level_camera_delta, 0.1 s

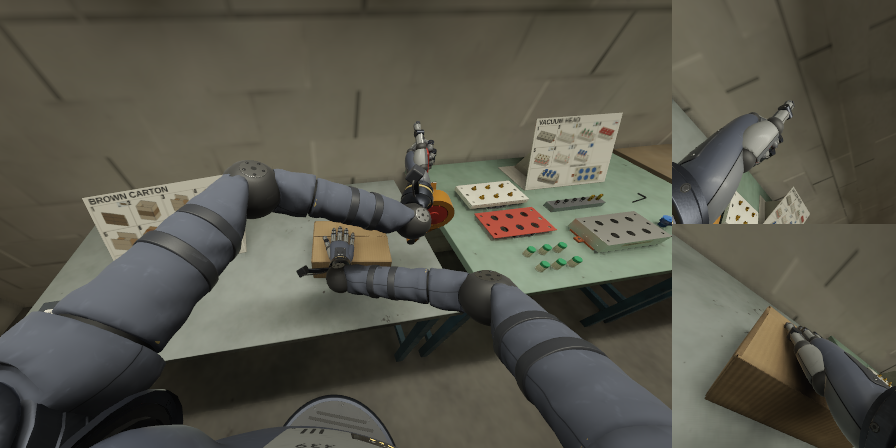R 1 663 455, 1 95 32, 3 -32 95, 29, tips 55 105 73, 26 145 95, 4 154 100, -18 146 95, -40 125 83. L 254 263 505, 81 -31 50, 52 -2 -86, 0, tips 67 -94 80, 22 -52 79, 5 -45 73, -12 -43 71, -29 -48 75. Base. Head 9 47. Camera 1512, 0 73 68, 100 0 0

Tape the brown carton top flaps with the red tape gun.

R501523500497499500501t501498503i500498502m500499502r500498502l500498502 L496531502500500500500t497499500i500500496m500499496r500500497l500501499 B500500500
